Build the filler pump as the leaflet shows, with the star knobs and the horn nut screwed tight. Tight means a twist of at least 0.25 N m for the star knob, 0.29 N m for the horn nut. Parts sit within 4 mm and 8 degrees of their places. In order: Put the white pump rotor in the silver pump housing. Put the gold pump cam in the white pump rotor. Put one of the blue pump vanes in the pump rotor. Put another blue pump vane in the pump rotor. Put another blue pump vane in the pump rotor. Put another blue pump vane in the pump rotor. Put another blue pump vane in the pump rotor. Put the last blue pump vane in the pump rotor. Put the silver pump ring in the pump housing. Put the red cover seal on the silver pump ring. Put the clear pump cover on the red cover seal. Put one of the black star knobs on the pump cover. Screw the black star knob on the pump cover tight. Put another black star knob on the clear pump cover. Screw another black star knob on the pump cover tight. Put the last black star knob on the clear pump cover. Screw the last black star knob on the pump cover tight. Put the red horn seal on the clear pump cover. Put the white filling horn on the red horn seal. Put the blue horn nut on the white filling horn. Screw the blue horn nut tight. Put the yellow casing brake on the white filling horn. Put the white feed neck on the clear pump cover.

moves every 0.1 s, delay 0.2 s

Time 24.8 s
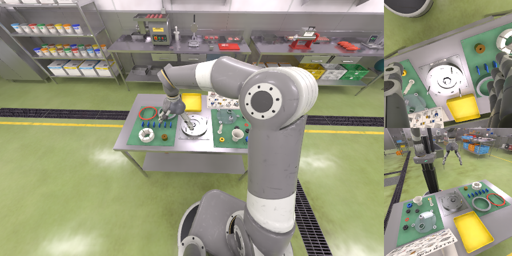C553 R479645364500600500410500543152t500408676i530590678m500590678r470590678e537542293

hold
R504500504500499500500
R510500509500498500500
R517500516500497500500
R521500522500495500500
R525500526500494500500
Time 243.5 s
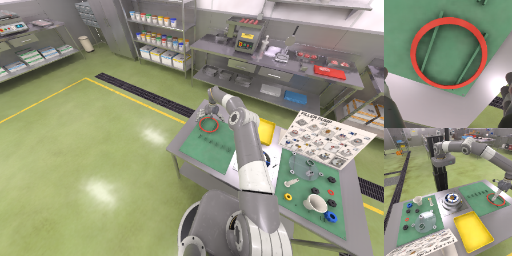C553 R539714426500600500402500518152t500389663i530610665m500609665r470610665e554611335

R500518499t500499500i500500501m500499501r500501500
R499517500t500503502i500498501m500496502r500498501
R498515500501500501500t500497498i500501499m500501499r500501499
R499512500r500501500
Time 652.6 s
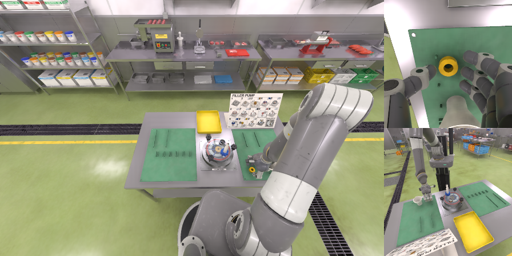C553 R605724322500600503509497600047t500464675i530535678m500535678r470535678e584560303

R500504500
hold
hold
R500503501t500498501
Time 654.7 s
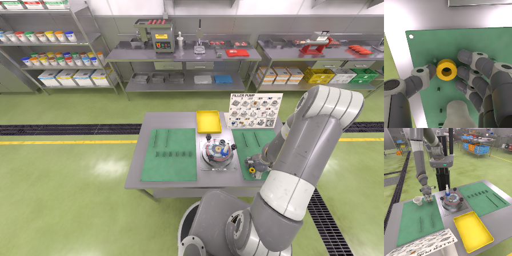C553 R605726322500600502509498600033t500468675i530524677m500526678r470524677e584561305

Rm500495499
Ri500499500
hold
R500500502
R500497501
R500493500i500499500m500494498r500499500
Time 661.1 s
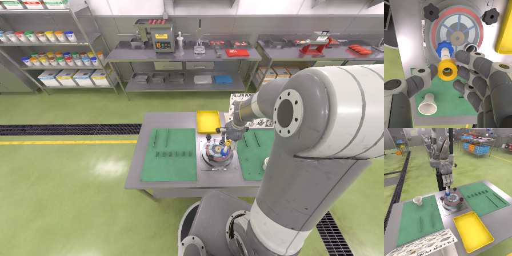C553 R555670345500600506500494600032t500470675i530520677m500526678r470521677e540532273

R500504500
R501503500
hold
R500500500
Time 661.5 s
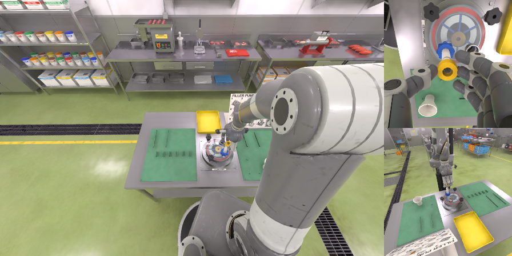C553 R555673345500600506500494600032t500470675i530520677m500526678r470521677e540532274

hold
hold
R500501500
R500503500
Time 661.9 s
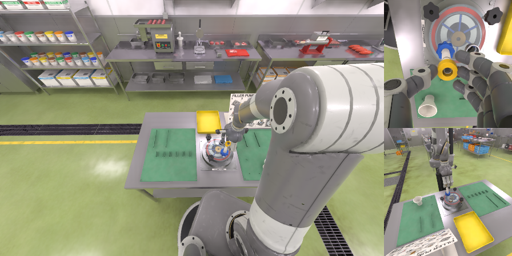C553 R555673345500600506500494600032t500470675i530520677m500526678r470521677e540532274

R501504500
R501505500
R500506500
R500506500
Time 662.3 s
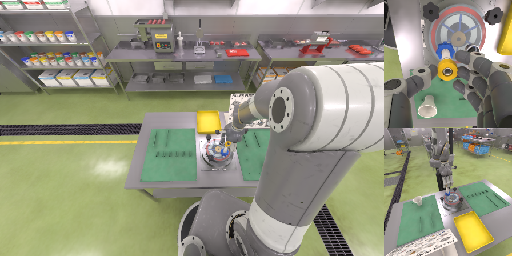C553 R556674345500600506500494600032t500470675i530520677m500526678r470521677e540533276

R500504500
R500503500
hold
hold
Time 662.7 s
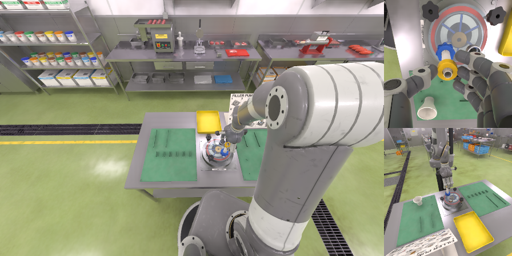C553 R555676345500600506500494600032t500470675i530520677m500526678r470521677e540533277

hold
hold
R501502500
R500505499
R500506499
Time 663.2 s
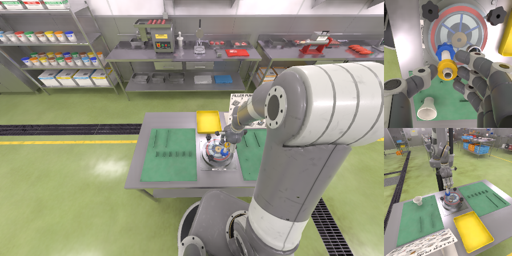C553 R555677345500600506500494600032t500470675i530520677m500526678r470521677e540534278

R500507499
R500507499e496503505
R500505499
R501503499
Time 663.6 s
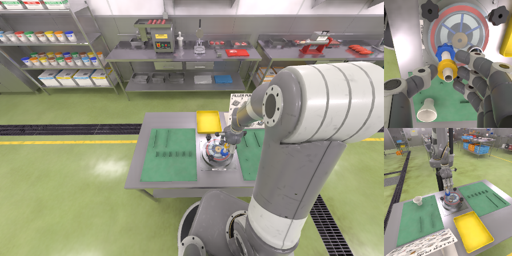C553 R555680344500600506500494600032t500470675i530520677m500526678r470521677e539535280

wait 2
R500503499
R500504499
hold
R501505500
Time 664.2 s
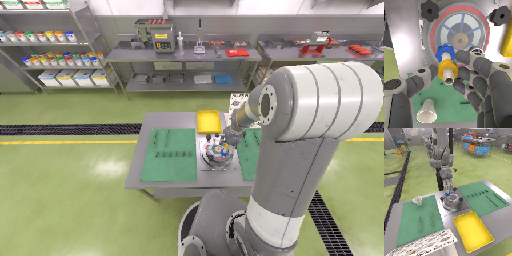C553 R555680345500600506500494600032t500471675i530520677m500527678r470521677e539535280

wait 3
R501503499t500502500m500495499
R501502499t500501500m500499500
Rt500498500i500502500m500501500r500502500
Rt500497500i500503500m500502500r500503500
Rt500496500i500505500m500503500r500505500
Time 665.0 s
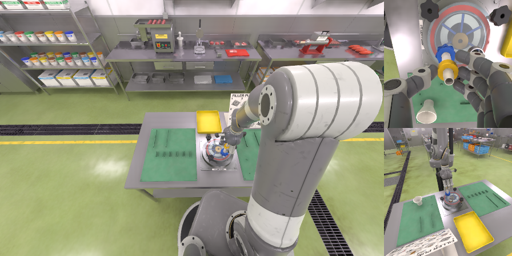C553 R555681345500600506500494600033t500471675i530520677m500527678r470521677e539535281

R500500500t500492500i500513500m500508500r500512500
Rt500484501i500521501m500516500r500520501
Rt500477501i500525501m500522500r500525501
Rt500472501i500528501m500526501r500527501
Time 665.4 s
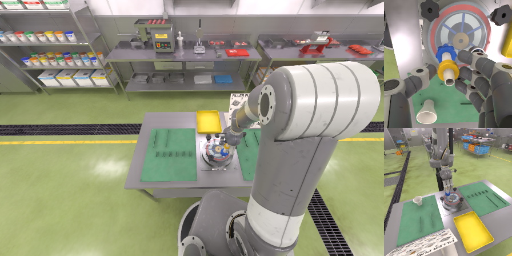C553 R555681344500600506500494600045t500465675i530530677m500533678r470530677e539535281

Rt500474500i500526500m500524500r500526500
hold
Rt500491499
Rm500503500
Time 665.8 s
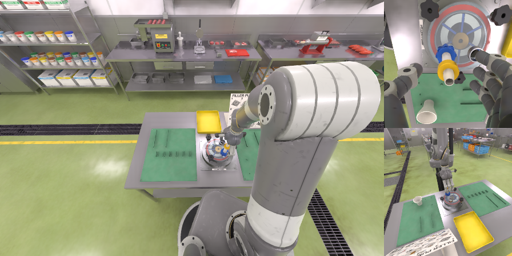C553 R555681344500600506500494600104t500435677i530562679m500563679r470562679e539535281

hold
R505499500i500501500
R512497500499500500500
R520495501
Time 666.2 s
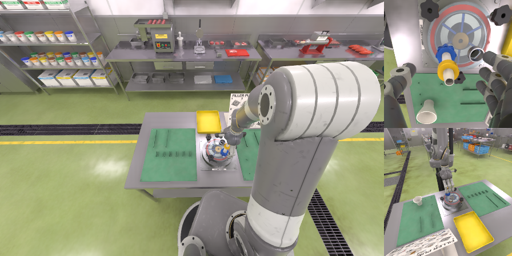C553 R556681344500600506500494600114t500430676i530567678m500568678r470568678e539535281

R527493501499500500500
R534494500499499500500
R538497497498498500500
R540502494499496500500
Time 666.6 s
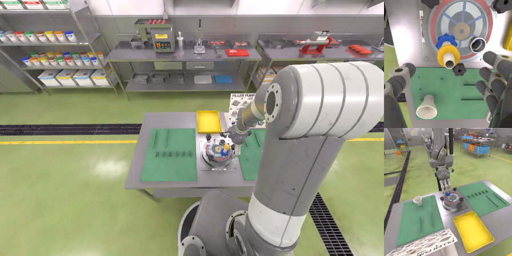C553 R566678345500600505500495600114t500430676i530568678m500568678r470568678e544535281

R540506491499494500500
R540508489499493500500
R541509488500492499500
R540510488500492499500
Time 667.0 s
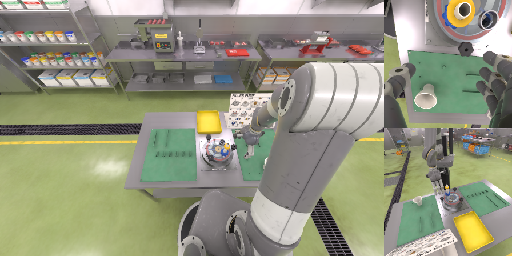C553 R583680341499600503492497600114t500430676i530568678m500568678r470568678e552537284

R538510488500492500500
R539510488500492500500e520508508
R539511487500492499500
R539511488500492499500
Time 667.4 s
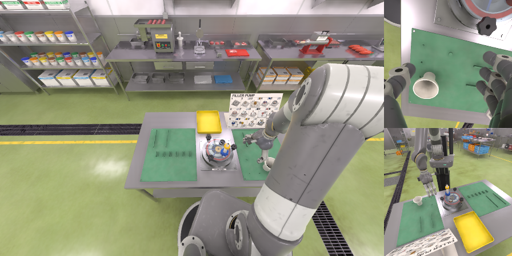C553 R601684336499600502480497598114t500430676i530568678m500568678r470568678e562539287

R539510488500493500500
R538512488499493500500
R536514490500493499500
R529518492500494499500
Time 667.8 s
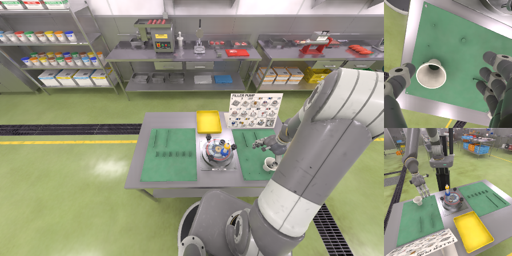C553 R618689330499600502468498595114t500430676i530568678m500568678r470568678e573544289

R524522494500495500500
R518521496500496500500
R514517497500497499500
R508510498
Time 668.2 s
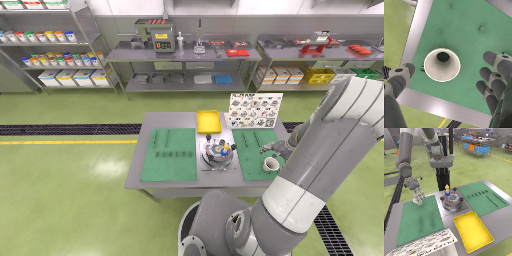C553 R630698327499600501459499591114t500430676i530568678m500568678r470568678e583550292

R502504499
hold
hold
R500500500t500501500i500499500r500499500
